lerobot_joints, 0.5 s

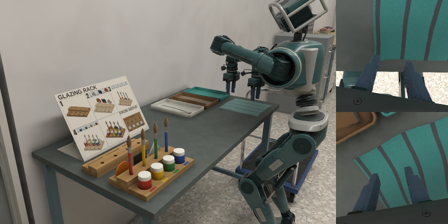R joints 80 35 -84 113 82 -93 -87, 395 -103 96, 0 0 -100, -26 -97 0, 40. L joints 106 -2 -106 122 95 -68 -74, 223 -50 98, 0 0 -100, -26 -97 0, 40. Torso joints 362. Base. Camera -253 1583 614, 52 -78 -35, -83 -55 -1
{"right_j1.pos": 79.6, "right_j2.pos": 35.0, "right_j3.pos": -84.4, "right_j4.pos": 113.2, "right_j5.pos": 82.1, "right_j6.pos": -93.1, "right_j7.pos": -87.4, "right_grip.pos": 37, "left_j1.pos": 105.7, "left_j2.pos": -1.8, "left_j3.pos": -105.7, "left_j4.pos": 122.3, "left_j5.pos": 95.4, "left_j6.pos": -68.2, "left_j7.pos": -74.1, "left_grip.pos": 36, "t1.pos": 362.1, "forward.pos": 0.0, "left.pos": 0.0, "turn_left.pos": 0.0}

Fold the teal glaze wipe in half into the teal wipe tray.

{"right_j1.pos": 77.9, "right_j2.pos": 38.5, "right_j3.pos": -85.6, "right_j4.pos": 114.0, "right_j5.pos": 80.1, "right_j6.pos": -91.1, "right_j7.pos": -95.2, "right_grip.pos": 37, "left_j1.pos": 103.6, "left_j2.pos": -8.0, "left_j3.pos": -106.2, "left_j4.pos": 115.8, "left_j5.pos": 94.9, "left_j6.pos": -68.1, "left_j7.pos": -69.8, "left_grip.pos": 36, "t1.pos": 362.1, "forward.pos": 0.0, "left.pos": 0.0, "turn_left.pos": 0.0}
